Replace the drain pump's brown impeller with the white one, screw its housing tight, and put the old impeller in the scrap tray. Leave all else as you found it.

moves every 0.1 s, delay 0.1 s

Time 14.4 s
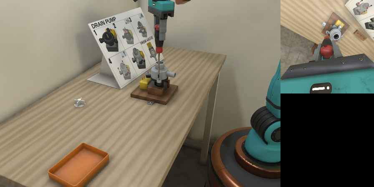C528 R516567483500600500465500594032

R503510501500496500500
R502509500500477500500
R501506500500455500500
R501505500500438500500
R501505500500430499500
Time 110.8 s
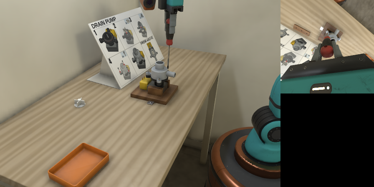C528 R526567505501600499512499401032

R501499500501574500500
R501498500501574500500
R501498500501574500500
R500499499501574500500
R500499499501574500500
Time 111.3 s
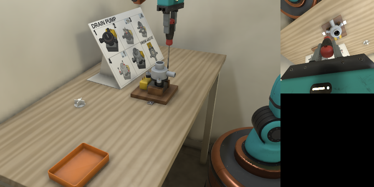C528 R526567505500600499422500438032

R500499499501574500500
R501499500500561500500
R501498500500539500500
hold
hold
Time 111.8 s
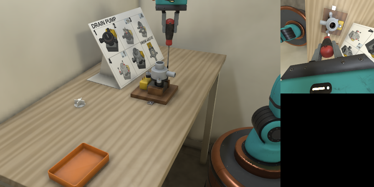C528 R526567504500600500400500506032

hold
R501499500
hold
R501499500500514500500
R501499500500536500500
R501500500500557500500
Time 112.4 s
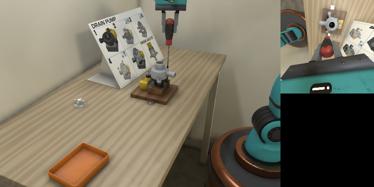C528 R526567504500600500402500519032

R501500500500568500500
R501502500500566499500
R501505500500546499500
R501507500500519499500
R501506500500482500500
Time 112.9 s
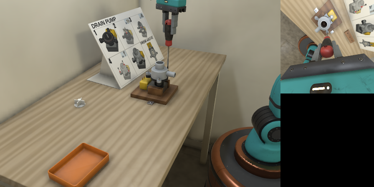C528 R526568505500600500440500580032

R501503500500454500500
R501502500500436500500
R501502499500428500500
R502502499500426500500
R502502500500425500500
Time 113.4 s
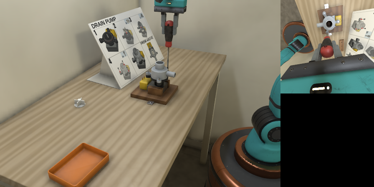C528 R526569504500600500401500517032

R502502500500425500500
R502502500500424500500
R502502501500424500500
R502502501500424500500
R502502501500425500500
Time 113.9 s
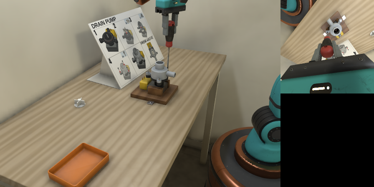C528 R526569504500600500434500425032

R501502501500425500500
R501502501500425499500
R501502501500425499500
R501502501500424499500
R501502501500424500500
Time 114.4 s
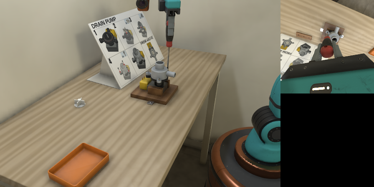C528 R526569505500600500529500404032

R501502501500424500500
R500502501500425499500
R500502501500425499500
R500502501500425499500
R500502501500425500500
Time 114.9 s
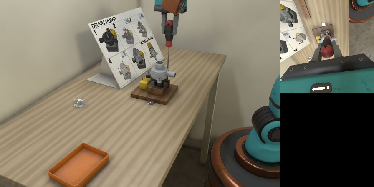C528 R526569505500600500597500475032

R500502500500425500500
R500502500501425500500
R500501500501428500500
R501497500501447500500
R501493500500473500500
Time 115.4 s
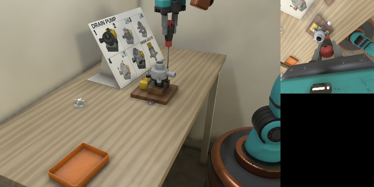C528 R526569505500600500576500565032

R502492500501510500500
R502493500501540500500
R502496500500561500500
R501498500500570501500
R501498500500573501500
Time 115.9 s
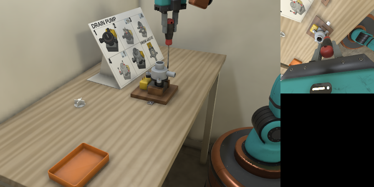C528 R526567505501600500597499526032

R502498500500574501500
R502498500500574501500
R502498500500574501500
R502499499500574501500
R501499499500575501500
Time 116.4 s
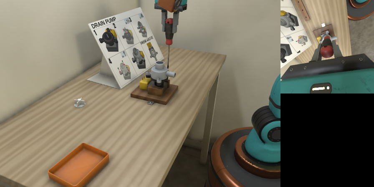C528 R526567505501600500573500432032

R501499499500575501500
R501498499500575501500
R501498499500574501500
R501498499500574500500
R501499500500574500500
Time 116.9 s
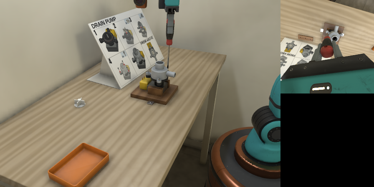C528 R526567505500600500480500402032

R501499500501575500500
R501499500501575500500
R501499499501575500500
R500499499500574500500
R500499500500567500500
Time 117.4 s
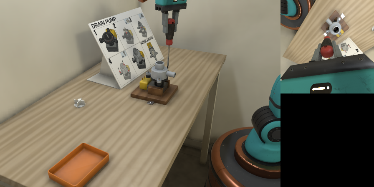C528 R526567504500600500406500466032

R500499500500547500500
hold
hold
hold
R501498500500501500500
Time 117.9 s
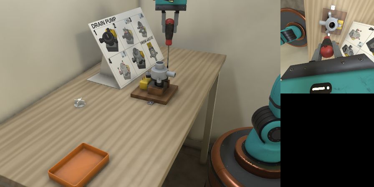C528 R526567504500600500400500507032

hold
hold
R501499500500523500500
R502500500500545500500
R502500501500565500500
R501500501500571499500
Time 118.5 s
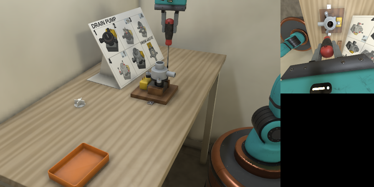C528 R526567505499600500409500542032

R501503500500559499500
R500507500500537499500
R501507499500503500500
R501505500500470500500
R501503500500445500500
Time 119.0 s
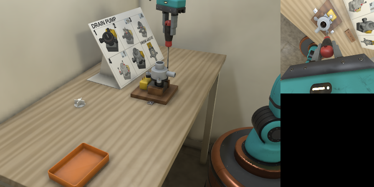C528 R526569505500600500433500575032

R501502500500432500500
R501502500500426500500
R502502500500425500500
R502502500500424500500
R502502500500425500500
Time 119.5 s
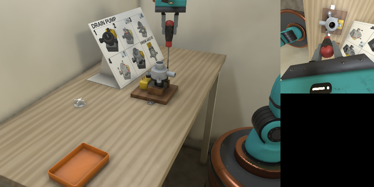C528 R526569505500600500401500488032

R502502500500425500500
R502502500500425500500
R502502501500424500500
R502502501500424500500
R502502501500424500500
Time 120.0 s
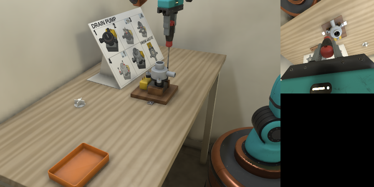C528 R526569505500600500458500409032

R501502501500425500500
R501502501500425499500
R501502501500425499500
R501502501500424499500
R501502501500424500500
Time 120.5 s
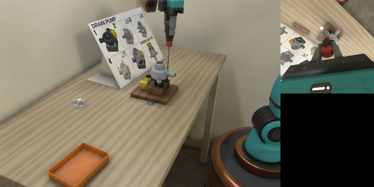C528 R526569505500600500555500416032

R501502501500424500500
R501502501500425500500
R501502500501425500500
R500502500501425500500
R500502500501424500500
